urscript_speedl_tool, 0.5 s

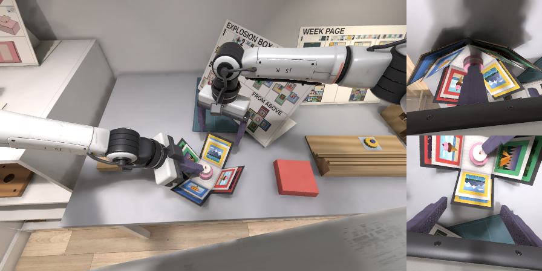R 54 471 349, 0 100 0, -89 0 45, 114. L -15 514 246, 57 80 18, -30 0 95, 0. Base. Head -10 54. Camera 564, 0 81 59, 100 0 0

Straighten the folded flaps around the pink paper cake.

speedl(in_tool([0.005, -0.007, 0.040, 0.00, 0.00, 0.00]), a=5) # right
rq_move(28) # right
speedl(in_tool([0.000, 0.000, 0.000, 0.00, 0.00, 0.00]), a=5) # left
rq_move(255) # left
set_base([0.000, 0.000, 0.000])
set_head([0.00, 0.00])
